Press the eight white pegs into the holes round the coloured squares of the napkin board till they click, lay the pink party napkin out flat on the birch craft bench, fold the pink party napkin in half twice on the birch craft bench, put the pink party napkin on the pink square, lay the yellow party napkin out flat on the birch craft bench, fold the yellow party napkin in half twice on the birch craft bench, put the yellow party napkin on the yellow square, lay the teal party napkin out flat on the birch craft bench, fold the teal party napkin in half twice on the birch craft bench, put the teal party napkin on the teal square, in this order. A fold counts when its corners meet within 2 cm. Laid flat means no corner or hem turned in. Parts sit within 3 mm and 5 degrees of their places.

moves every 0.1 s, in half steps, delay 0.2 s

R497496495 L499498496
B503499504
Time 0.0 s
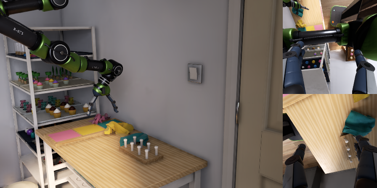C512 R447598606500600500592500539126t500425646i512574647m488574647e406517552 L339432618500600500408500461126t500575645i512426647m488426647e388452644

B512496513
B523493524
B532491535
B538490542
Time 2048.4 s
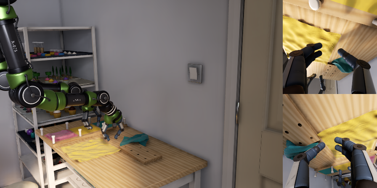C512 R460627589488596524404495472024t500479645i512520647m488520647e389552511 L429627635519596482568500573040t500529645i512472647m488472646e330551597

R448506473499494485500 L450502464511502496500
R435508469500494482500 L438502455515502495500
R425510465500492480500 L430506451518502493500
R423510464500492480500 L430508451518502493500
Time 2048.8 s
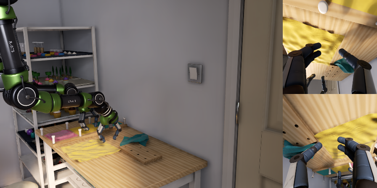C512 R454628586493597523405500469042t500470645i512529647m488529647e385553507 L424627631521597486569496572045t500532645i512469647m488470646e324552594

R423510464500492482500 L432510452518502493500
R425510465500492482500 L432508452517504495500
R425510465502492482500 L432508452517504495500
R425510465502492480500 L430508451517504495500
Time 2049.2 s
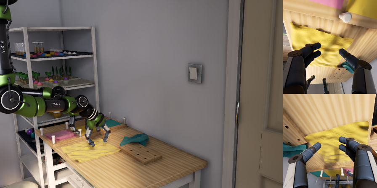C512 R442630580503597523407511465046t500468645i512531647m488531647e375553496 L412629623524597496569486571046t500532645i512469647m488469646e310553588

R426510463500492480500 L430510450518502493500
R426512463500492480500 L430510450518502493500
R428512463500492480500 L431510448518502493500
R430512464500492482500 L432510450518504493500
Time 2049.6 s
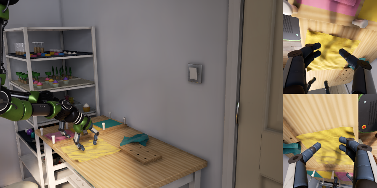C512 R430631574514596523410522461046t500468645i512531647m488531647e370551484 L401630615526596506570477568046t500532645i512469647m488469646e296552586

R441508470501494484500 L441508458513504494500
R454504475500494488500 L453506470511502496500
R473500484 L473502482
L487502491
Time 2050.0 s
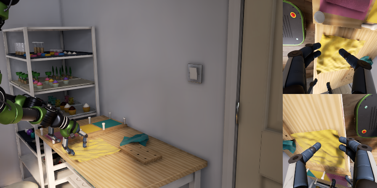C512 R419633568523594524415531458046t500468645i512531647m488531647e371549473 L391632607530594514570468564046t500532645i512469647m488469646e284549589

hold
R498500500500500500500
hold
hold
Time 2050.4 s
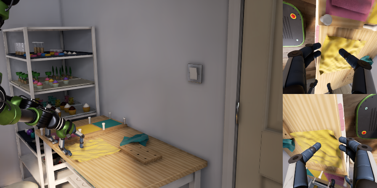C512 R417633567525594524416533457046t500468645i512531647m488531647e373548470 L388632606530594516570466563046t500532645i512469647m488469646e281548592

hold
R498504500
R498508500
R496514499
R496516501500500502500
R496520501
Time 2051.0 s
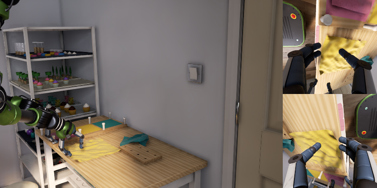C512 R417634567525594524416533457046t500468645i512531647m488531647e373548471 L388632606530594516570467563046t500532645i512469647m488469646e281548592

R494522501
R494522501498500502500
R494520501
R496520501
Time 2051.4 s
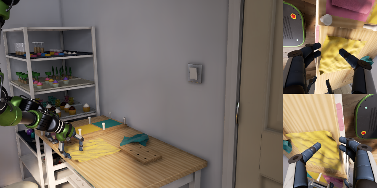C512 R416637567524594524416532457046t500468645i512531647m488531647e373548472 L388632606530594516570467563046t500532645i512469647m488469646e281548592

R496520499500500502500
R494522501
R494520501500500502500
R494522501
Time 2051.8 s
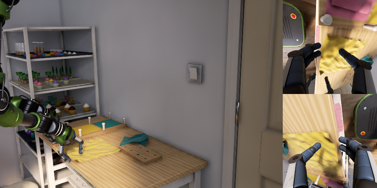C512 R415641567523595523416531456046t500468645i512531647m488531647e374549474 L388632606530594516570467563046t500532645i512469647m488469646e281548592

R496520501500500502500
R496522499
R496520497
R493518493
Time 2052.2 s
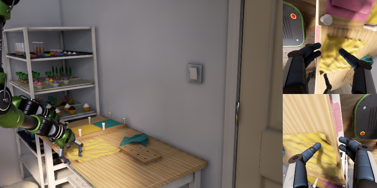C512 R414645567522595523415530456046t500468645i512531647m488531647e375550476 L388632606530594516570467563046t500532645i512469647m488469646e281548592

R492512488
R491508484
R490504480
R490502480
